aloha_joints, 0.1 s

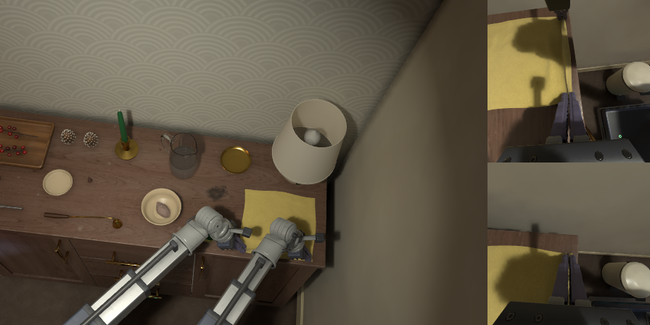R joints 29 79 79 -26 -77 -114, 535 -559 19, -1 -49 -87, -100 3 0, 2. L joints -39 112 124 24 -73 124, 540 -349 19, -1 -49 -87, -100 3 0, 2. Torso joints 538. Camera 41 -225 1599, 45 -6 -89, 9 -99 11
[-0.685, 0.112, 0.124, 0.416, -1.266, 2.165, 0.03, 0.508, 0.079, 0.079, -0.461, -1.341, -1.998, 0.03, 0.538]

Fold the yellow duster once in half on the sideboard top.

[-0.692, 0.102, 0.115, 0.425, -1.213, 2.163, 0.05, 0.507, 0.069, 0.069, -0.485, -1.291, -1.986, 0.00, 0.539]
